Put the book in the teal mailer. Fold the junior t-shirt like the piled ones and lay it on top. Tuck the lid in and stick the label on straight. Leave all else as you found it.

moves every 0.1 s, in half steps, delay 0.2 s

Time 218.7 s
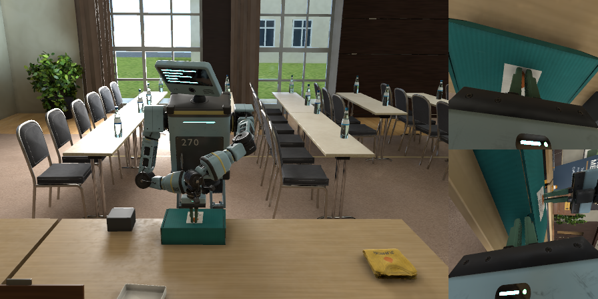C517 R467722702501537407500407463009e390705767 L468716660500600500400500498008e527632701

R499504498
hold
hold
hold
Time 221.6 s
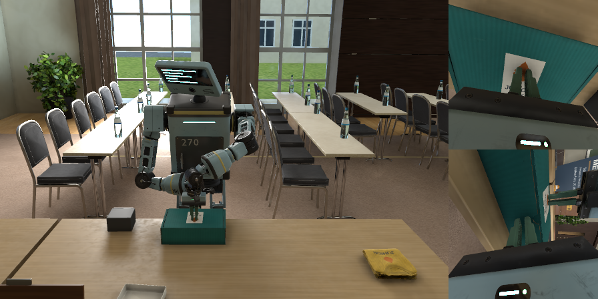C517 R467725700501538407501407462009e390704766 L468716666500600500400500498008e530631700

L501506504
hold
hold
L499504506
L501504512
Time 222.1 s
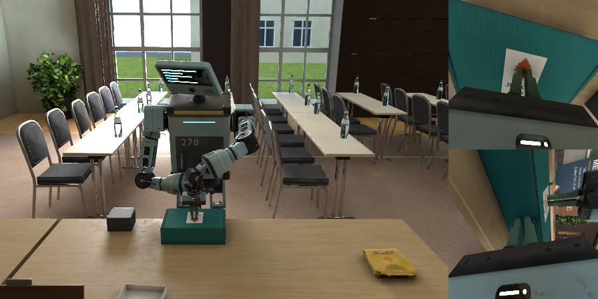C517 R467725700501538407501407462009e390704766 L468716668500600500400500498008e530630700

L502502516
L500502517
L500502517
L500502517
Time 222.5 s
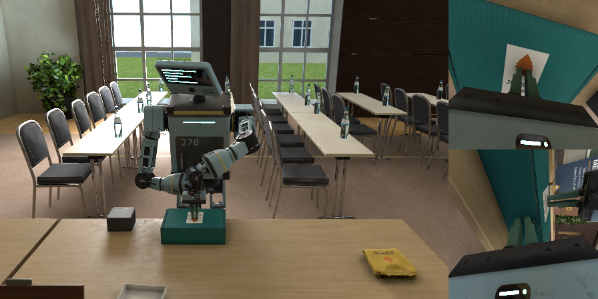C517 R467725700501538407501407462009e390704766 L468716670500600500400500498008e531630700

L500502517
L500502514
L500504514
L500504514
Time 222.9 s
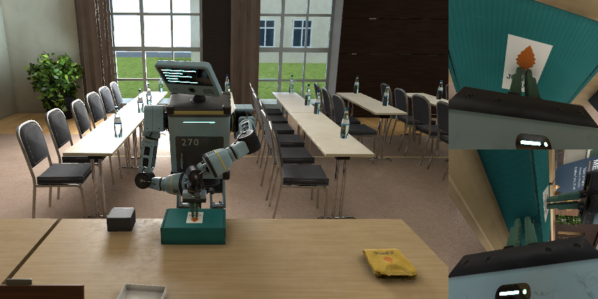C517 R467725700501538407501407462009e390704766 L468716674500600500400500498008e532629700

L500504517
L500504517
L501504519
L501504519
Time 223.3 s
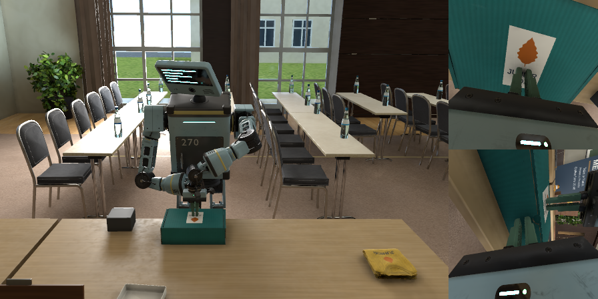C517 R467725700501538407501407462009e390704766 L468716676500600500400500498008e533629700

L500504517
L500504517
L500504517
L500502517502500499500
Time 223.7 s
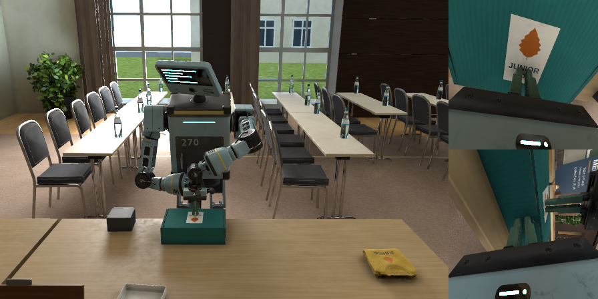C517 R467725700501537407501407463008e390704766 L468716680500600500400500498008e534628700

L500502517
L501504519
L500504514
hold
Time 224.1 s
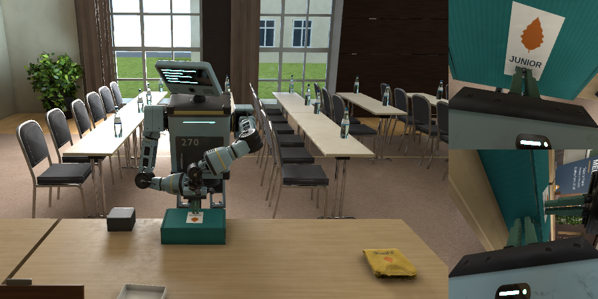C517 R467725700501537407501407463009e390704766 L468716683500600500400500498008e535628700

hold
hold
L500490500
L500482500503502500500
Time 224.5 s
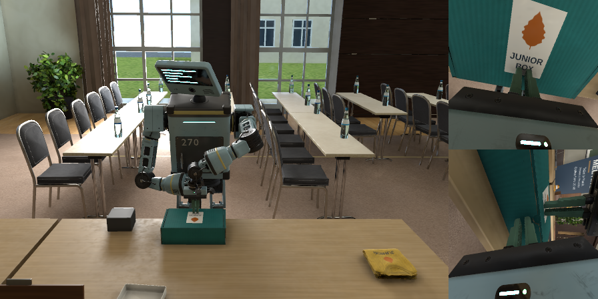C517 R467725700501537407501407463009e390704766 L468716685500600500400500498008e535628700

hold
L500496497
hold
hold
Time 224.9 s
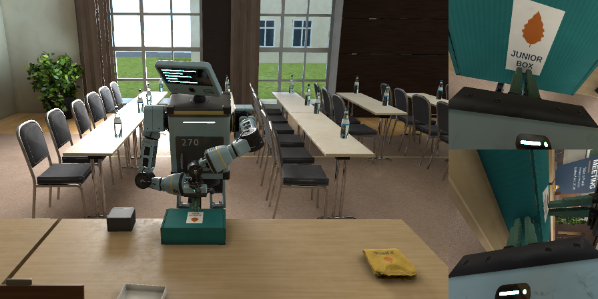C517 R467725700501537407501407463009e390704766 L468713685500600501400500499008e536627700

hold
L500496486499500498540
L499494471497500500540
L498492460498498501540
L500494448498498501527
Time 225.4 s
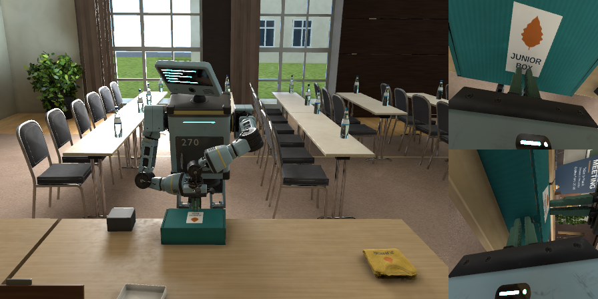C517 R467725700501537407501407463009e390704766 L468713682501600500400501499016e536627700

L501496443
L500502441
L499506444e476512500
L499512447e471512501
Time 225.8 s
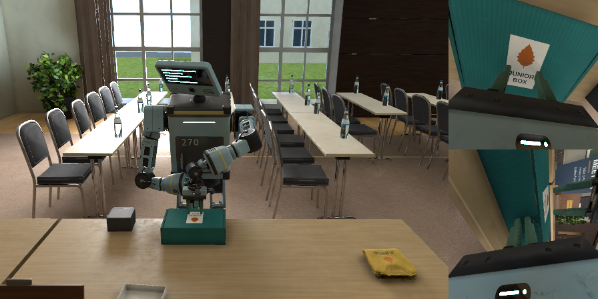C517 R467725700501538407501407463009e390704766 L468711671500600500400500498050e534628700

L500516458
L501518474
L501512487
hold
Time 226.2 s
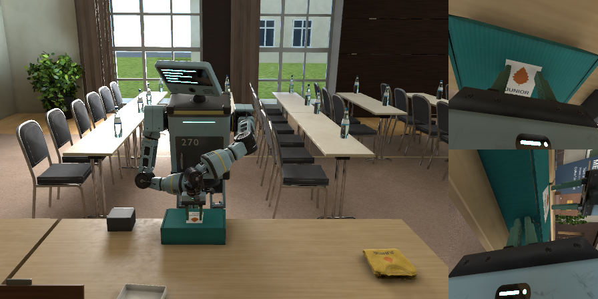C517 R467725700501538407501407463009e390704766 L468714661500600500400500498050e529631701

hold
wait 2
L500502500
L500504500
L500506500
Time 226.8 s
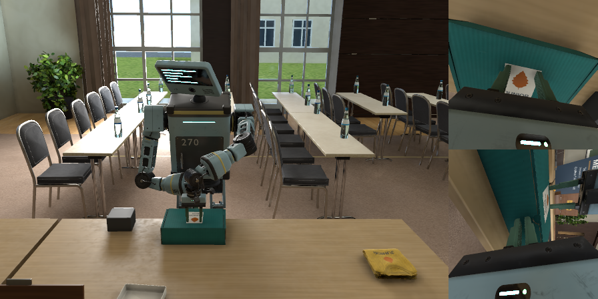C517 R467725700501537407501407463009e390704766 L468715660500600499400500498050e528633701

L500508500
L500508500
L500508500
hold
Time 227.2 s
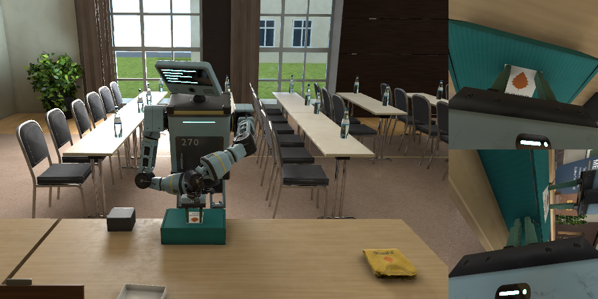C517 R467725700501537407501407463009e390704766 L468716660500600499400500498050e527633701

hold
L501508504
L501506512
L501506519
L500506524
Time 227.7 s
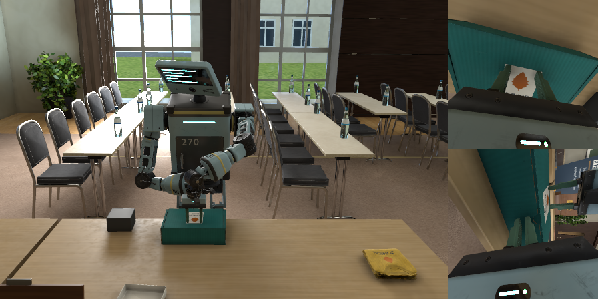C517 R467725700501538407501407462009e390704766 L468716660500600499400500498050e527633701

L500506524
L499506523
L499504523
L500506524
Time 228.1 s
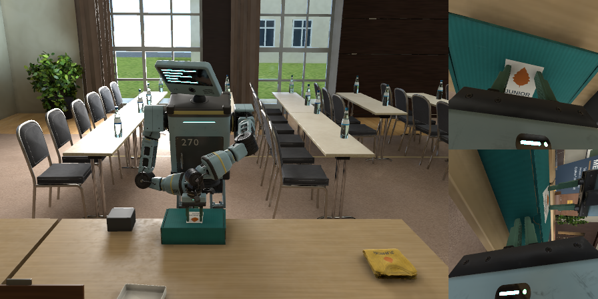C517 R467725700501538407501407462008e390704766 L468716663500600498400500498050e530632701

L502506523
L501506522
L499506523
L500506524504500499500
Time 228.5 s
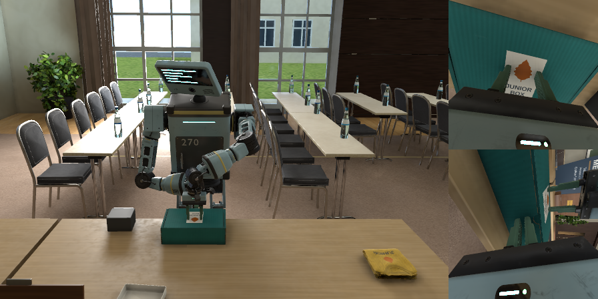C517 R467725700501538407501407462008e390704766 L468716667500600498400500498050e531632701

L499506523
L501506522
L501506522
L501506522
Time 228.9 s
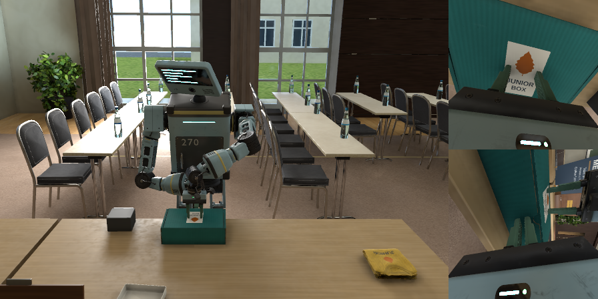C517 R467725700501538407501407462008e390704766 L468716671500600499400500498050e533631701

L500506524
L499506523
L501506522
L501506522
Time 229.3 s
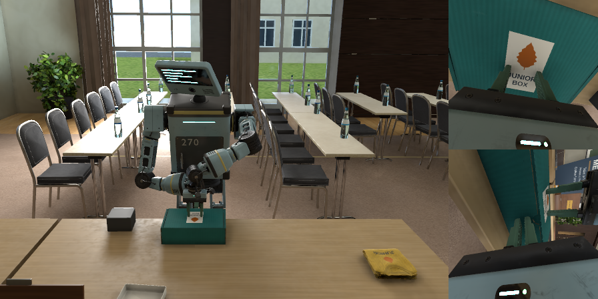C517 R467725700501538407501407462008e390704766 L468716675500600499400500498050e534631701

L501506522
L501506522
L501506522
L501506522
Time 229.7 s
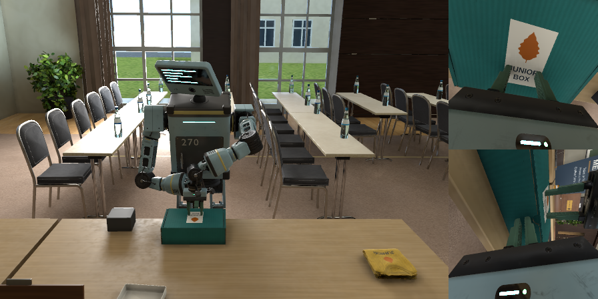C517 R467725700501538407501407462008e390704766 L468716679500600500400500498050e535630701

L501506522
L501506522
L500506517502502499500
L501506512
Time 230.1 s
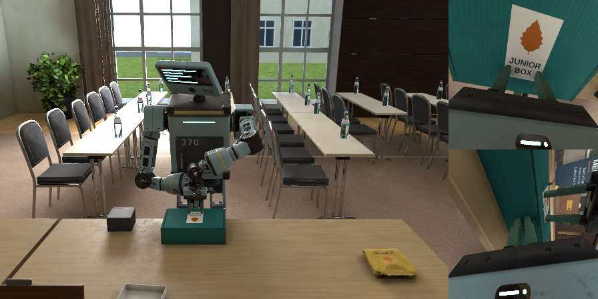C517 R467725700501537407501407463009e390704766 L468716683500600500400500498050e536630701

hold
hold
R499498506 L501492502
R499492516 L503478500
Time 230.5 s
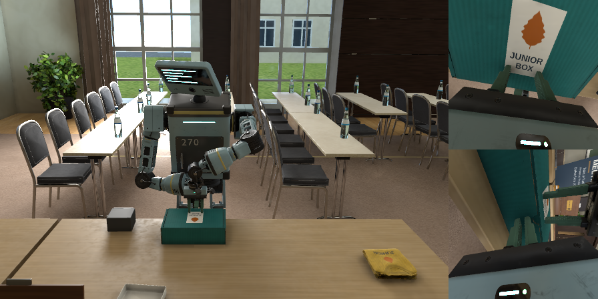C517 R467725700501537407501407463009e390704766 L468716685500600500400500499050e536630701

R495478523 L508458497
R489468525499500498500 L514448500
R486462522496500498500e483494493 L522446499
R486460515e481492474 L524450500
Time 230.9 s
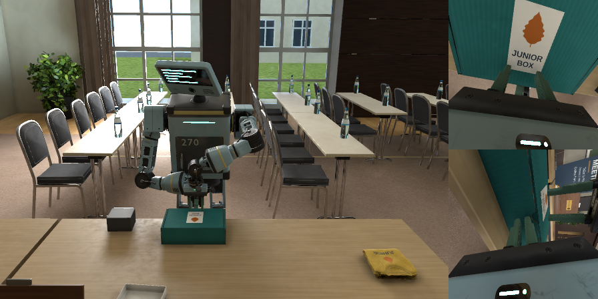C517 R466722703501538407501407462009e389705768 L469711685500600500400500499050e538627700

R487468509497500500500e486492473 L520458500502500499500
R490478507e492494481 L513472501
R495488503498502501500e497496490 L507486500
L503496500
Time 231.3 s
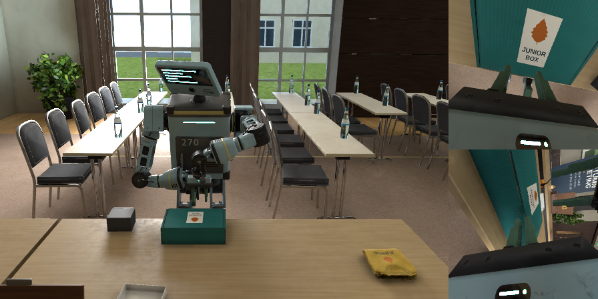C517 R464714707502536407500407464009e385703764 L473700686500600500400500499050e544620701

R500500500
hold
R497500500500498500540 L502500499500500500540
R486496498497496500540 L513496501500500500540
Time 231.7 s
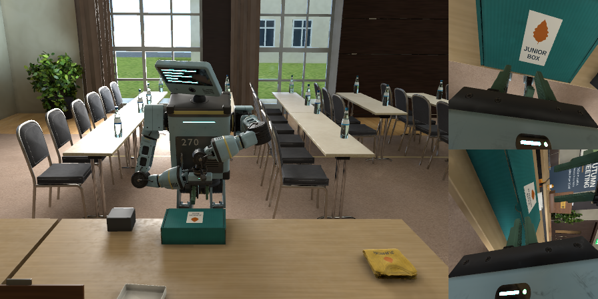C517 R463713707501535406500406465009e385703763 L474698686501600501400501499050e545619702

R470490497494492499540 L524490503500500500540
R452482498490486500540 L540482504500500500540e539480509
R436480497489484498540 L550476504500500500528e549476514
R432478497489482498540 L553476506e554480518
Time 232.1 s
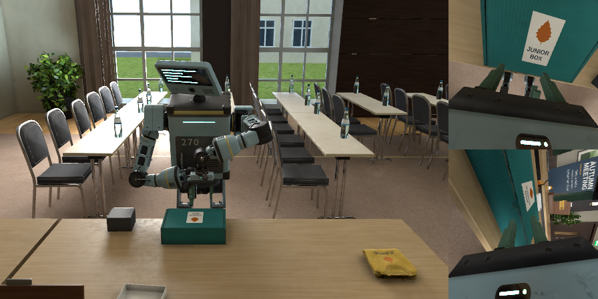C517 R460711707504533406501406467038e380701763 L477697686501600501400501499083e548618702

R433476499489482498540 L553476506e553482519
R431476500489482498529 L555476505e554484520
R431478503492482499500 L554476503e554486523
R432476505492480499500 L552476504e553486526
